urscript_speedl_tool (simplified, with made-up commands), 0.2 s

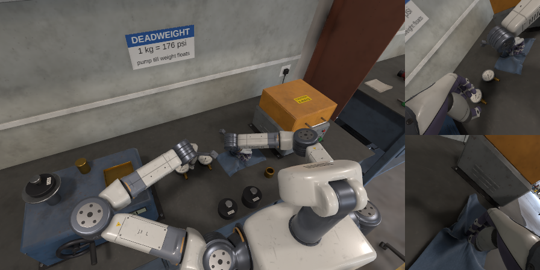R 225 958 765, -2 100 0, 86 2 52, 0, tips 13 40 124, 21 51 125, 3 51 125, -12 47 122, -27 49 109. L -34 760 572, 1 100 0, -6 0 -100, 30, tips 15 -24 124, 21 -70 125, 4 -69 125, -12 -70 122, -28 -72 109. Base. Camera 1854, 1 72 70, 100 -1 0

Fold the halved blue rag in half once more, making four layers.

right: speedl(in_tool([0.000, -0.002, -0.051, 0.05, 0.01, 0.01]), a=5)
right: rq_move(255)
right: set_thumb([0.000, 0.000, 0.000])
right: set_index([0.000, 0.000, 0.000])
right: set_middle([0.000, 0.000, 0.000])
right: set_ring([0.000, 0.000, 0.000])
right: set_little([0.000, 0.000, 0.000])
left: speedl(in_tool([0.000, 0.000, 0.000, 0.00, 0.00, 0.00]), a=5)
left: rq_move(176)
left: set_thumb([0.000, 0.000, 0.000])
left: set_index([0.000, 0.000, 0.000])
left: set_middle([0.000, 0.000, 0.000])
left: set_ring([0.000, 0.000, 0.000])
left: set_little([0.000, 0.000, 0.000])
set_base([0.000, 0.000, 0.00])
